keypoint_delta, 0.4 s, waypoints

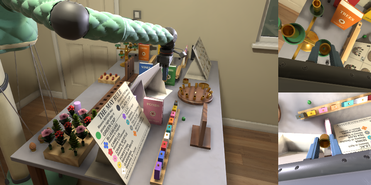R 137 453 1029, 0 100 0, -29 0 -96, 27. L -36 521 1958, 1 87 50, 100 0 -3, 26. Base. Camera 750, 0 47 88, 100 0 0

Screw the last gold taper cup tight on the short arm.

R500500500497500490503500509 L501505501490499500510499500 B500500500
